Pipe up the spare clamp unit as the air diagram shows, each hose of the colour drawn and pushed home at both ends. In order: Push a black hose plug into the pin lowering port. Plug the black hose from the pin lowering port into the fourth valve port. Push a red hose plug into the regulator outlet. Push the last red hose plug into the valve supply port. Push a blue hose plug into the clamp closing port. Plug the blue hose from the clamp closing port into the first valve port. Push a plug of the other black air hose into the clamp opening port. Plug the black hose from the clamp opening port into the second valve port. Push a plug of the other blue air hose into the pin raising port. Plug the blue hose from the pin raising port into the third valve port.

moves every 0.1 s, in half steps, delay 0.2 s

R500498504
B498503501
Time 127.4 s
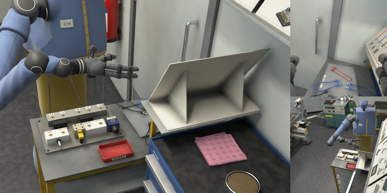C535 R491702594584518551553491416152t500408677i515590678m485590678e343760578

B493511503
B485522506
B478533508
B473542511
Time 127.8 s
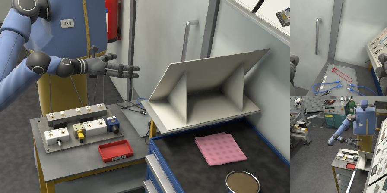C535 R493702597584518551553491416152t500408677i515590678m485590678e344760580

B468548513
B465552514
B465554514
B465553513
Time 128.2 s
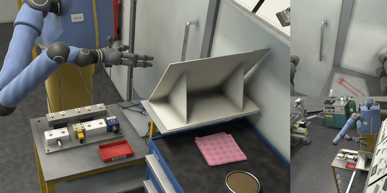C535 R505702617582518554556491418152t500408677i515590678m485590678e358760596

B467549512
B472542511
B478534509
B485524507
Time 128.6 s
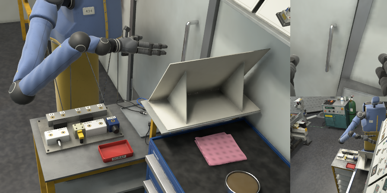C535 R522701648580518557559491420152t500408677i515590678m485590678e374760618

R500498500 B492512504
hold
hold
hold
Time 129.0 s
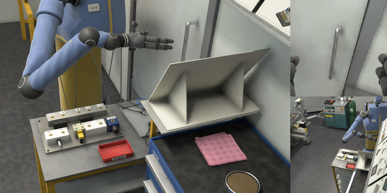C535 R528702659579518558560491421152t500408677i515590678m485590678e382760629

hold
hold
hold
hold
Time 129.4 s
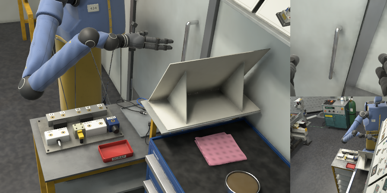C535 R528702659579518558560491421152t500408677i515590678m485590678e382760629

hold
hold
hold
Re494498504
R500498504
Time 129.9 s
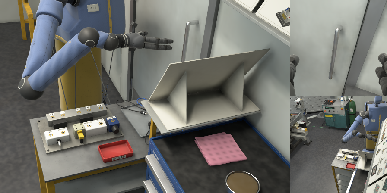C535 R528702659579518558560491421152t500408677i515590678m485590678e382760629

Re488494507
Re488492507
Re488490509
Re486490511
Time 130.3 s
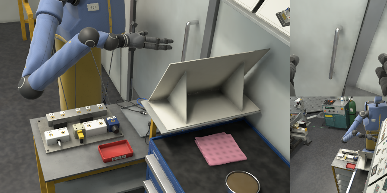C535 R528702659579518558560491421152t500408677i515590678m485590678e381759630

Re486488511
Re484486511
Re484486511
Re485482513
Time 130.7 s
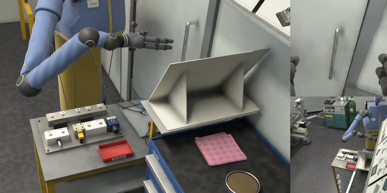C535 R528701659579518558560491421152t500408677i515590678m485590678e380757632

Re485482515
Re483480515
Re483478515
R500498504e481476515
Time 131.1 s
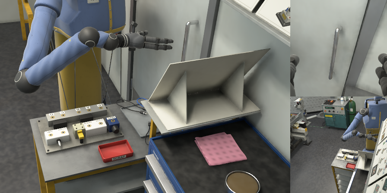C535 R528701659579518558560491421152t500408677i515590678m485590678e377753634

Re483476515
Re483476515
Re483474515
Re483474515
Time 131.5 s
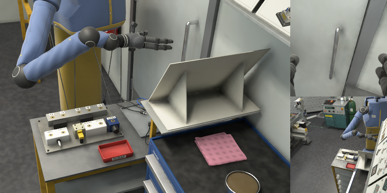C535 R528702659579518558561491421152t500408677i515590678m485590678e374748637

Re485474515
Re485474515
Re485472515
Re485470515
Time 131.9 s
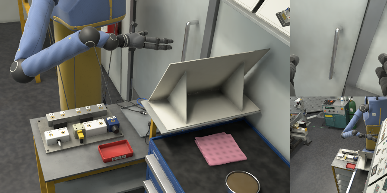C535 R528702659579518558560491421152t500408677i515590678m485590678e371743640

Re485470515
Re487470513
Re487470513
Re487470513
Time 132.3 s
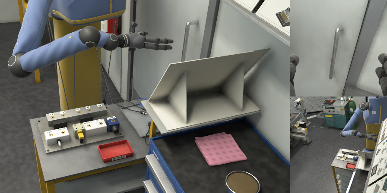C535 R528702659579518558561491421152t500408677i515590678m485590678e369737643

R500496504e489470513
Re489470513
Re489470513
Re489468513
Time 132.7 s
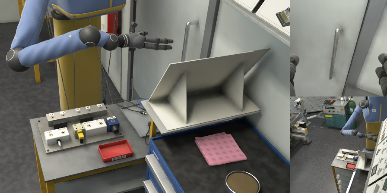C535 R528702659579518558561491421152t500408677i515590678m485590678e367731646

Re491466512
Re491466512
Re491466512
R500496504e492470510
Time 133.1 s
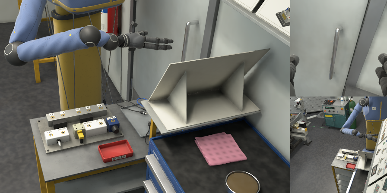C535 R528702659579518559561491421152t500408677i515590678m485590678e365724649

Re492474508
Re494478506
Re494480504
Re496482502
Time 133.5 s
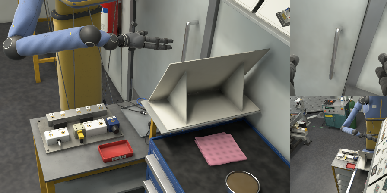C535 R528702659579518559561491421152t500408677i515590678m485590678e363718651

Re496484502
hold
Re498488502
R502496504
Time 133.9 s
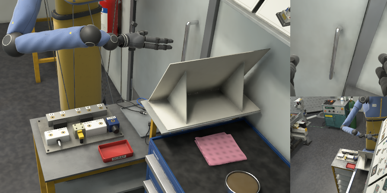C535 R528702659579518558561491421152t500408677i515590678m485590678e363715652

hold
hold
hold
hold
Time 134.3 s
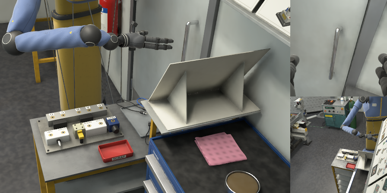C535 R528702659579518558561491421152t500408677i515590678m485590678e363714653

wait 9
R496504494498500500500t500506500i500494500m500494500
R491512482496500500500t500512500i500488500m500488500
R487520469490498500500t500511500i500489500m500489500
R486526461484498499500t500509499i500490499m500490499
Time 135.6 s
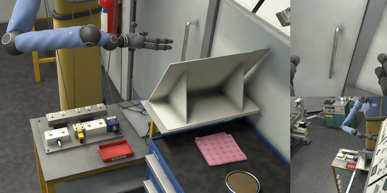C535 R528702657579519558560490421152t500412677i515586679m485586679e362713653

R486524461478496499500t500507499i500490499m500490499
R489520468474494499500t500506500i500489500m500489500
R491514474470494499500t500506500i500488500m500488500
R491512480470494499500t500507500i500487500m500488500
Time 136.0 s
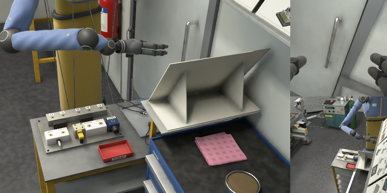C535 R525708649578525557562480424124t500425676i515571678m485571678e361709649

R493510482470492499500t500508500i500488500m500488500
R493510484470490501500t500508500i500488500m500488500
R493508482470492501500t500508500i500488500m500488500
R493508482472490501500t500509500i500488495m500488495
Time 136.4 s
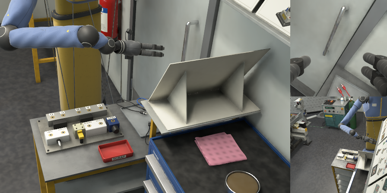C535 R523712644575536555566464434101t500433677i515557678m485557678e360702643

R493508484472490501500t500509500i500488490m500488490
R495508486472488501500t500510500i500487483m500487483
R495508486470488501500t500510500i500489487m500488487
R493510484472488501500t500511494i500497493m500496493
